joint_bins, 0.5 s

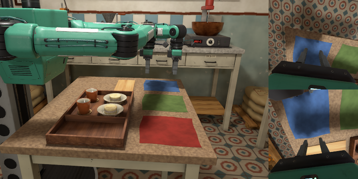R joints 88 -10 -86 69 -94 94 -99, 554 202 88, -1 0 -100, -4 -100 0, 41. L joints 87 32 -84 77 87 -93 -136, 701 203 86, 0 0 -100, -1 -100 0, 42. Torso joints 532. Base. Camera 549 -914 373, -6 94 -34, 100 6 1

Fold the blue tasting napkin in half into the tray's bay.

118 125 119 123 121 118 127 94 116 127 126 126 120 138 122 91 128 128 128 128
